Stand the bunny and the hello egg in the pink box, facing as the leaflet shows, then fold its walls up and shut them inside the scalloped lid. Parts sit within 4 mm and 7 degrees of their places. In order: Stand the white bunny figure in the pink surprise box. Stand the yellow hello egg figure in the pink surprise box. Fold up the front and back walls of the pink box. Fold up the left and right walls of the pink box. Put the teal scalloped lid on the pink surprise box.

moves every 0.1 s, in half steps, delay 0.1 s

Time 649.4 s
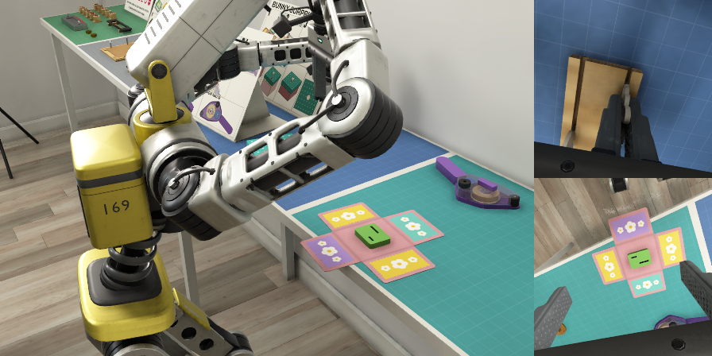C528 R523603500500600500469500595110e526582436 L539673637500600500586500551004e467622631

L498502500
hold
hold
L500492500500500500505
L500484500
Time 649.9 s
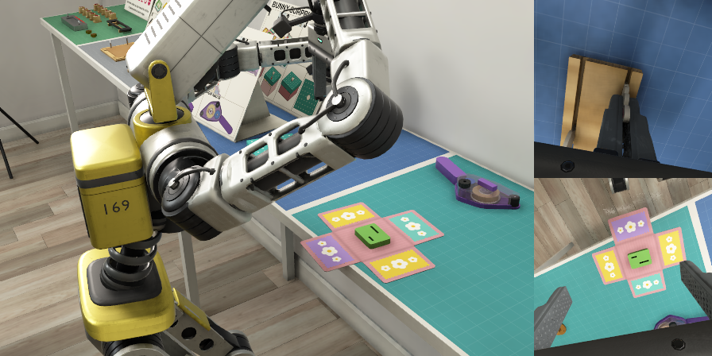C528 R523604500500600500469500595110e526582436 L539673637500600500586500551004e467621631

L500472500
L500466500
L500458498
L502450496
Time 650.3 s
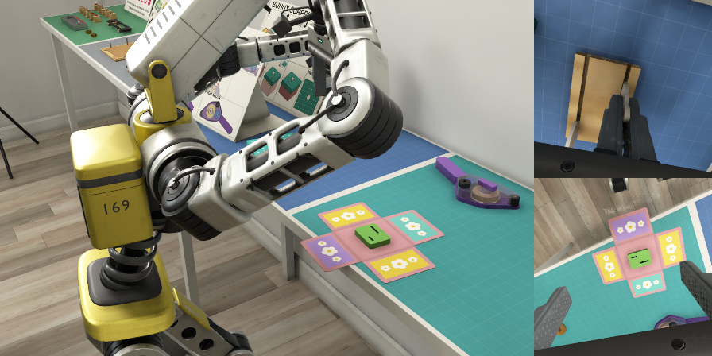C528 R523603500500600500469500595110e526582436 L539666637500600500586499551004e467619631

L502444490
L502444482
L502462472
L502480460e500488498
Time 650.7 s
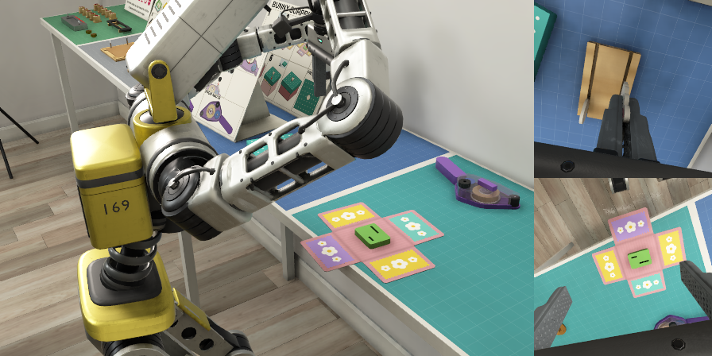C528 R523603500500600500469500595110e526582436 L539655634501600500586499551004e469615630

L502490442500502500500e502492498
L504494424500504500500e510494494
L504496408500504502500e514496490
L504496402500504502500e522496486
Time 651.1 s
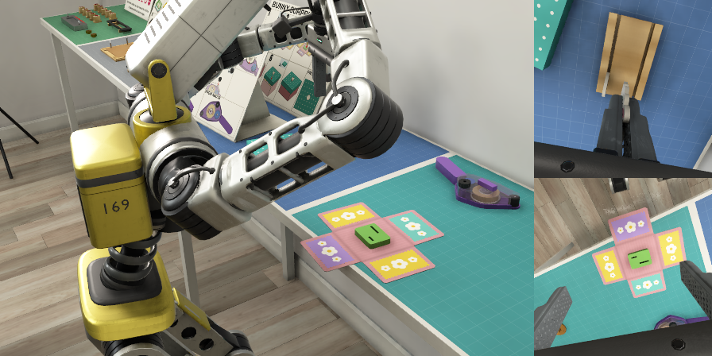C528 R523604500500600500469500595110e526582436 L540653618500600501587499549004e470613628

L504498400498504500500e524494484
L506500404498504500500
L506500404
L506502404500504500500
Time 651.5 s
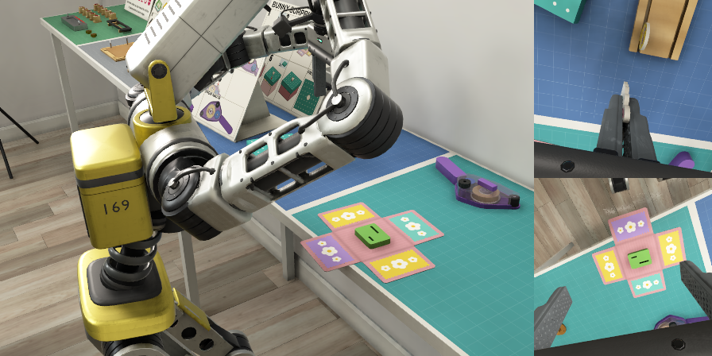C528 R523603500500600500469500595110e526582436 L541653597500600500588500547004e476612624

L504504404500504500500
L504504404498504500500
L506506402498504500500
L506506402500504500500e542494456
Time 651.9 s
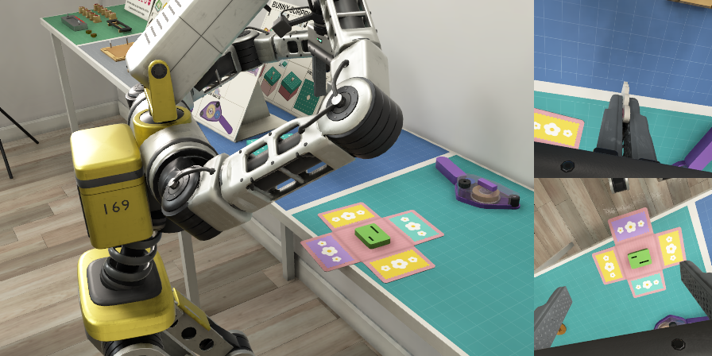C528 R523603500500600500469500595110e526582436 L543654576500600500590500544004e485613617

L504506404500504500500e538488454
L504506408500504500500
L504508410498504500500
L504508412
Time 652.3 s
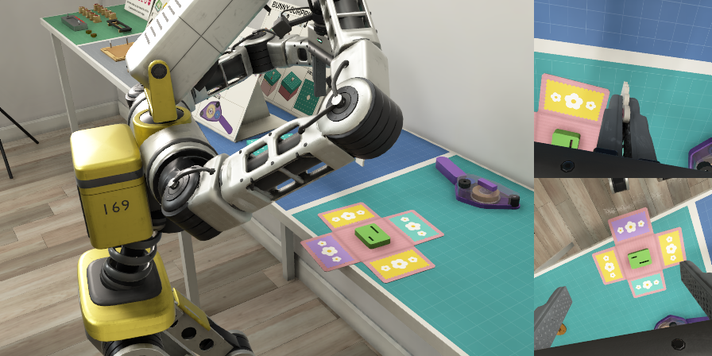C528 R523604500500600500469500595110e526582436 L544655555500600500591500541004e494611606

L504508418500502500500
L504508424500504500500
L502510430
L502510434500504500500
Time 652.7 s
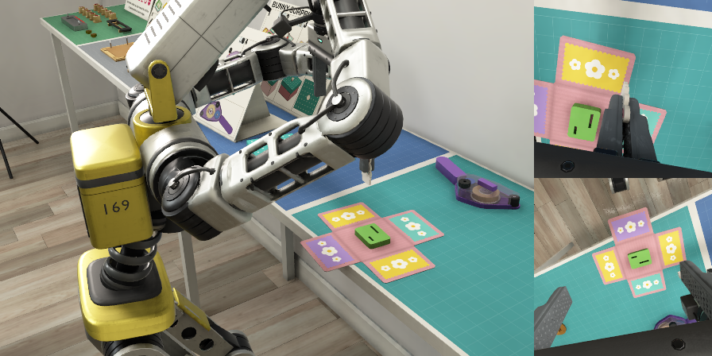C528 R523603500500600500469500595110e526582436 L545657540500600500592500540004e499612597

L502514440
L502520444e514500458
L502526452
L502526458
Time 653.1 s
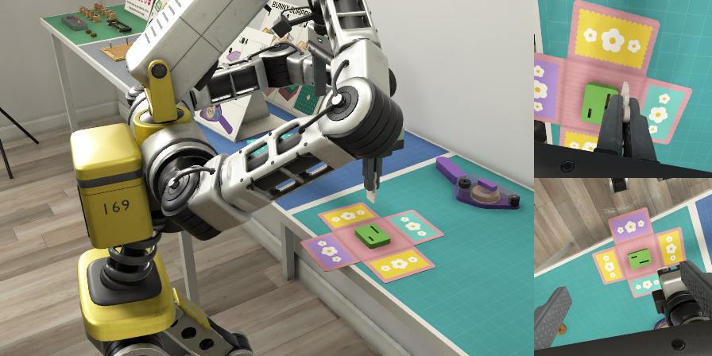C528 R523603500500600500469500595110e526582436 L545661526500600501592500538004e504613585

L502526464
L500522470
L500518478
L500512484
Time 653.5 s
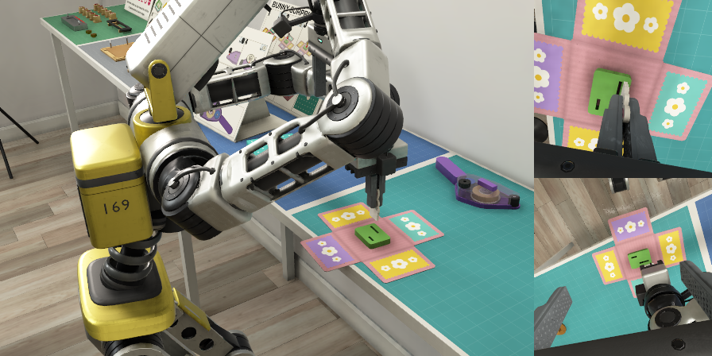C528 R523603500500600500469500595110e526582436 L545666519500600501592500538004e506615579

L500506492
hold
L500502500
hold
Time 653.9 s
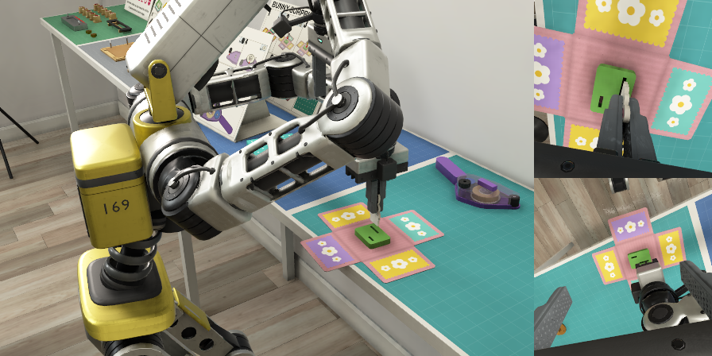C528 R523603500500600500469500595110e526582436 L545667518500600500592500538004e506616578

hold
L500502500
L500506498
L500510498
L500512500
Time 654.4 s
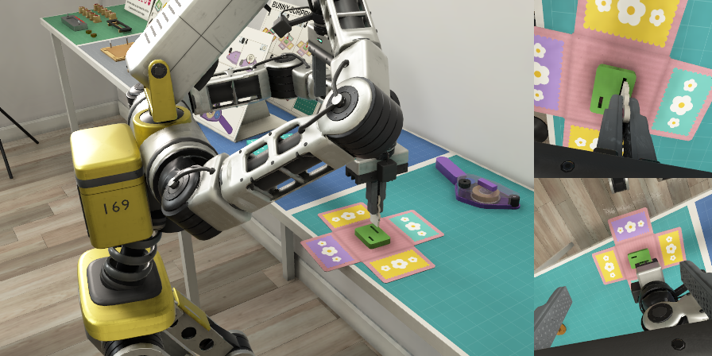C528 R523603500500600500469500595110e526582436 L545668518500600500592500538004e506617578

L500510500
L500508500
hold
L500502498
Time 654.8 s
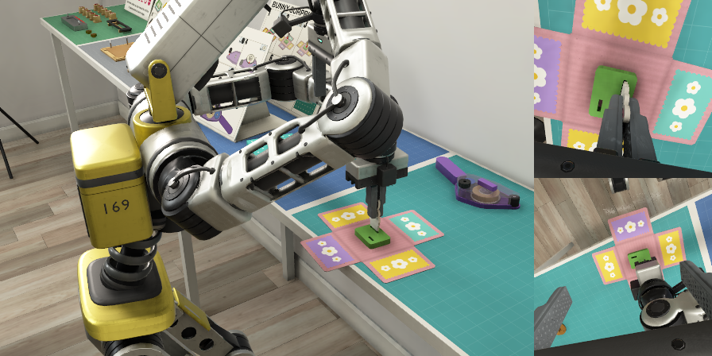C528 R523603500500600500469500595110e526582436 L545670518500600501592500538004e506618578

hold
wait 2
L500502500
L500504502
L500506502
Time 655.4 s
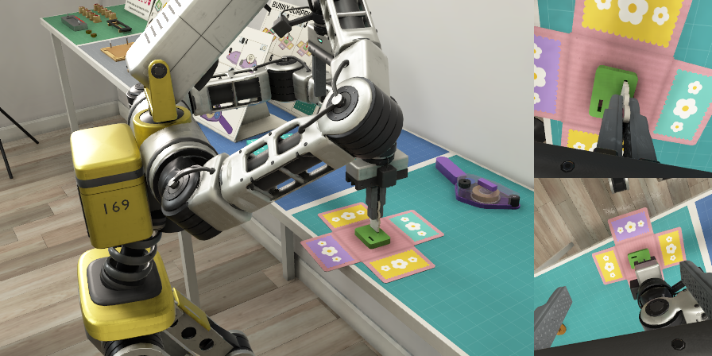C528 R523603500500600500469500595110e526582436 L545670518500600500592500538004e506618578

L500506500
L500506498
hold
L500504500
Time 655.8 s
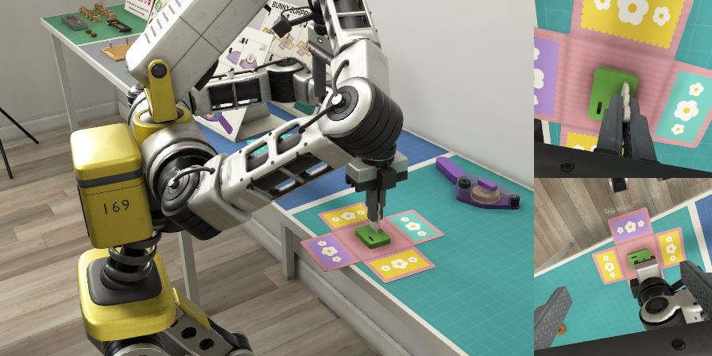C528 R523603500500600500469500595110e526582436 L545672518500600500592500538004e506618578

L500506500
L500506502
L500504502
L500504500
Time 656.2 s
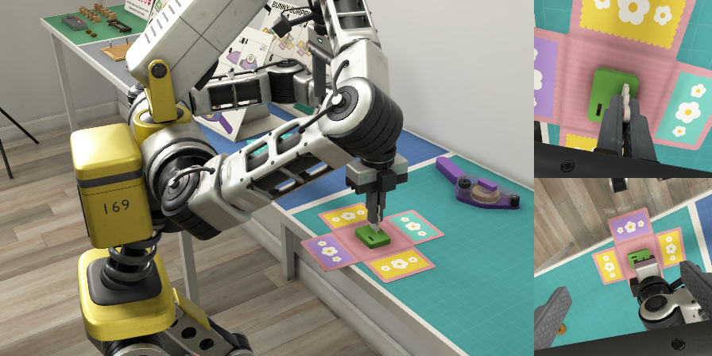C528 R523603500500600500469500595110e526582436 L545673518500600500592500538004e506619578

L500506500
L500506500
L500506500
L500506500
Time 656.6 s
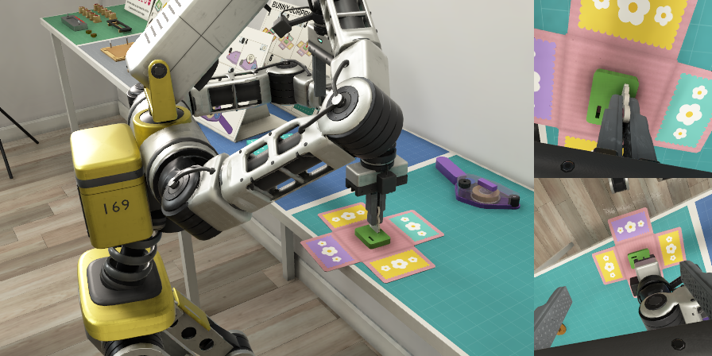C528 R523603500500600500469500595110e526582436 L545674518500600501592500538004e506620578

L500508500
hold
L500500500
hold
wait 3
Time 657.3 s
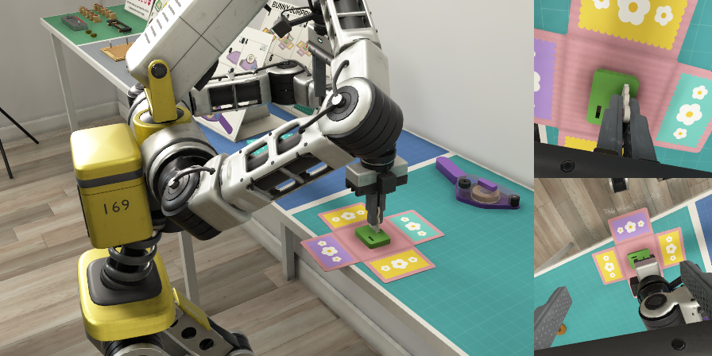C528 R523603500500600500469500595110e526582436 L545674518500600500592500538004e506620578

hold
L500500500500500500516
hold
hold
hold
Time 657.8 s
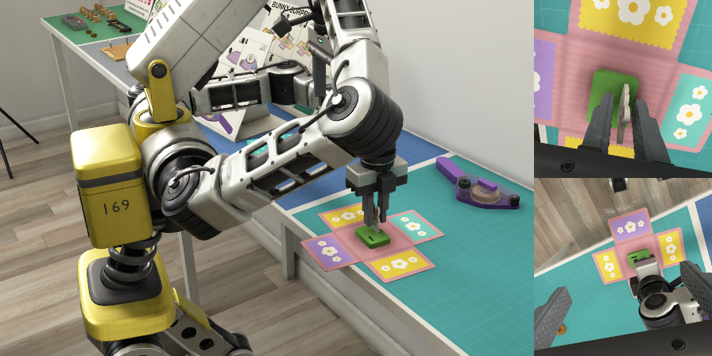C528 R523603500500600500469500595110e526582436 L545674518500600500592500538020e506620578

L500496500
L500486500
L500472500500500500504
L500462500
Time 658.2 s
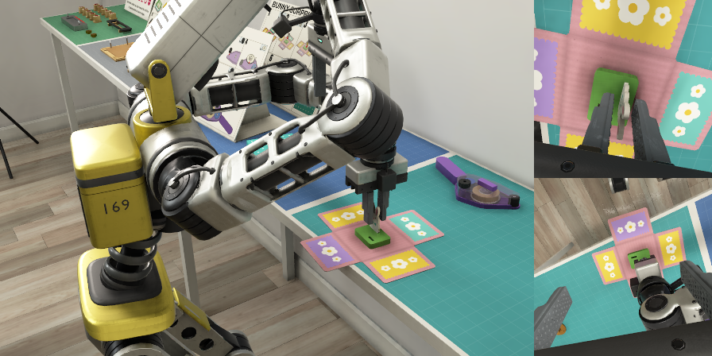C528 R523603500500600500469500595110e526582436 L545672518500600501592500538021e506619578

L498458498498500500503
L498458500
L500460502
L502466502
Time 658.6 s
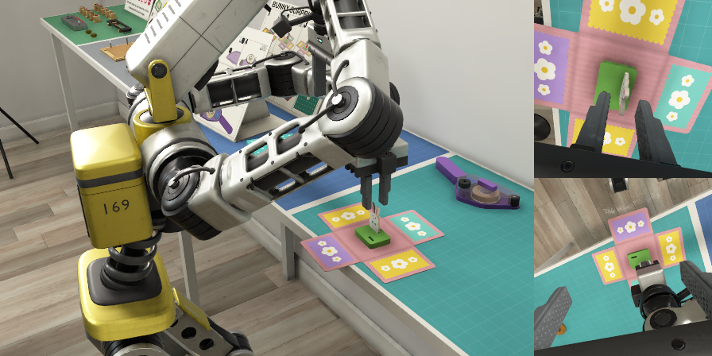C528 R523603500500600500469500595110e526582436 L545662518500600500592500538027e506614578

L500474500
hold
L500498500
hold
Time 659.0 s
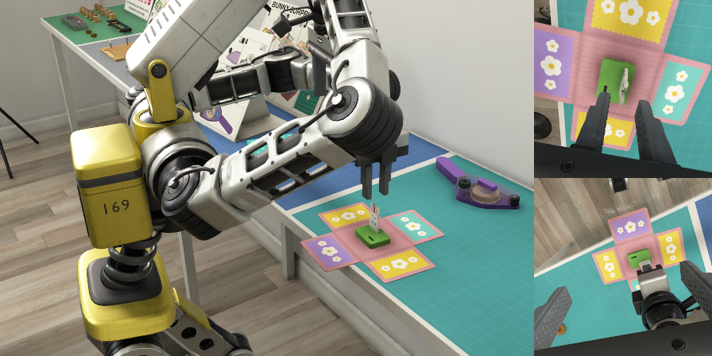C528 R523603500500600500469500595110e526582436 L545658518500600500592500538027e506612578

hold
L500498516
L498496536
L496494550500498500500
L496494556e486492548
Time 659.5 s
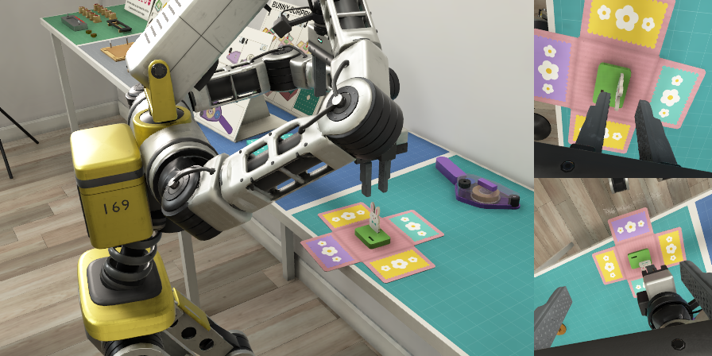C528 R523603500500600500469500595110e526582436 L545658523500600500592500539027e504613584

L496494566500496500500
L494492574500496500503
L494494580
L494496584500498500500
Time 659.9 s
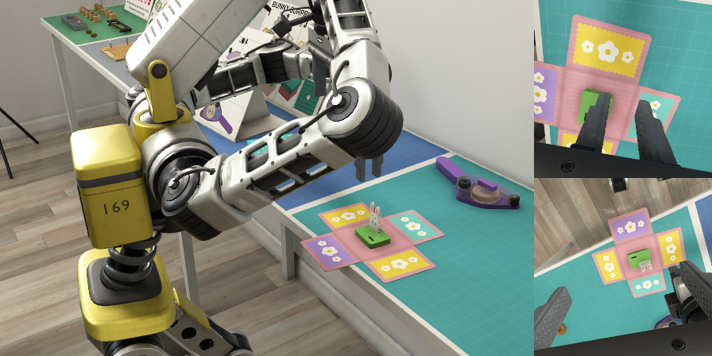C528 R523603500500600500469500595110e526582436 L544656538500600500591500541030e499612597

L494496590502496500500
L494498594502496500500e462502562
L494500596500496500500e458498560
L494502598500496502500
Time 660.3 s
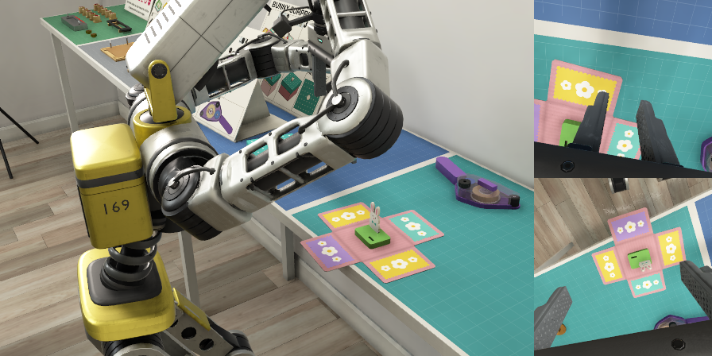C528 R523603500500600500469500595110e526582436 L542656555501600500590499543030e494613607

L494502600500496502500
L492504600500496500500
L490504598500496500500
L492502594502496500500
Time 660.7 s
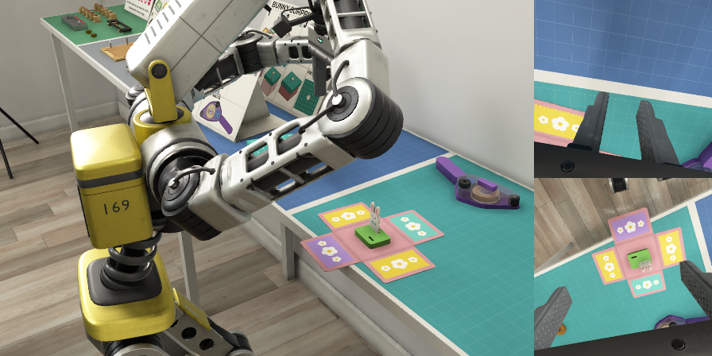C528 R523604500500600500469500595110e526582436 L541656577500600499589500545030e483614619

L494502590502496500500
L494504586500496500500e462500528
L496508580500496500500
L496510574
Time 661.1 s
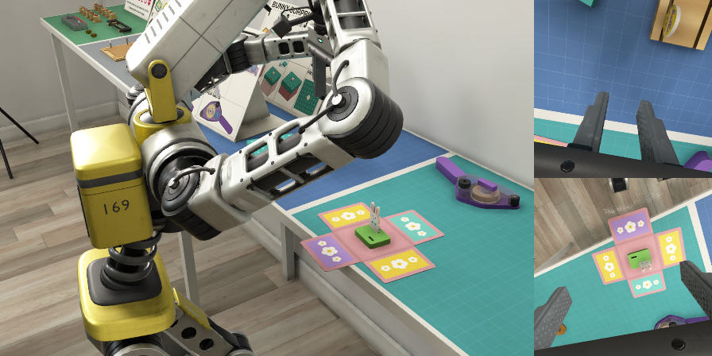C528 R523603500500600500469500595110e526582436 L539657599500600499588500548030e473616627

L494516568502498500500
L496518562
L496518550500498500500
L496514540
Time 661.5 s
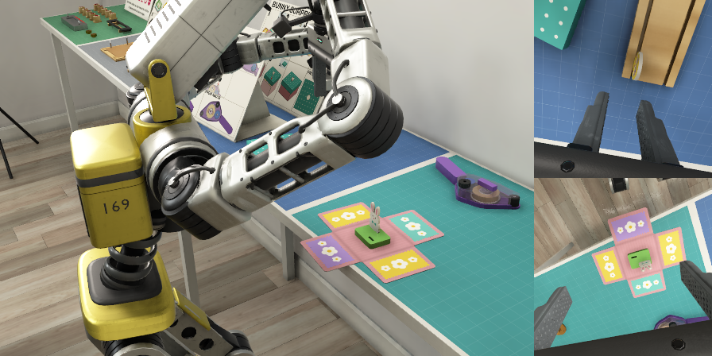C528 R523603500500600500469500595110e526582436 L538660613500600500587500550030e468618630

L498506524500498500500
hold
hold
hold
